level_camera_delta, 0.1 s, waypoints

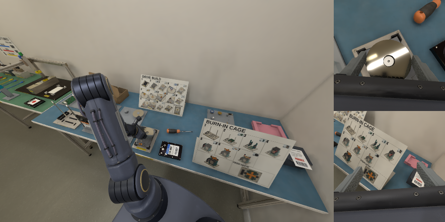R 555 394 5, -15 35 93, 90 -33 27, 110. L -145 678 453, 47 77 44, 68 0 -73, 92. Camera 736, 0 71 70, 100 0 0

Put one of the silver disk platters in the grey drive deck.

R500500500 L500508500500500500491
